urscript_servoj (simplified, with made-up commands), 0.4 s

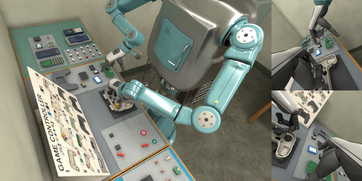R joints 41 42 -83 133 5 -102 100, 329 -161 68, 0 1 -100, 95 -31 0, 72, tips 15 -12 123, 15 105 124, 6 44 74. L joints 45 27 -72 95 68 -44 -16, 382 -26 50, -10 -20 -98, -30 94 -16, 8, tips 18 -30 106, 18 -62 108, 6 -43 70. Torso joints 409. Base. Camera 687 462 756, -44 -49 -76, -84 52 15
right: servoj([0.7133, 0.7365, -1.4561, 2.3288, 0.0923, -1.7808, 1.7470])
right: rq_move(64)
right: set_thumb([0.015, -0.012, 0.123])
right: set_index([0.015, 0.105, 0.124])
right: set_middle([0.006, 0.044, 0.074])
left: servoj([0.7923, 0.4641, -1.2493, 1.6631, 1.1873, -0.7709, -0.2854])
left: rq_move(235)
left: set_thumb([0.018, -0.030, 0.106])
left: set_index([0.018, -0.062, 0.108])
left: set_middle([0.006, -0.043, 0.070])
set_torso([0.409])
set_base([0.000, 0.000, 0.0000])

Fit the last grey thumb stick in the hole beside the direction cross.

right: servoj([0.7132, 0.7373, -1.4557, 2.3293, 0.0925, -1.7800, 1.7471])
right: set_index([0.015, 0.106, 0.124])
left: servoj([0.7718, 0.4416, -1.2576, 1.6247, 1.1797, -0.7428, -0.3067])
left: rq_move(241)
left: set_thumb([0.018, -0.031, 0.106])
left: set_index([0.018, -0.059, 0.107])
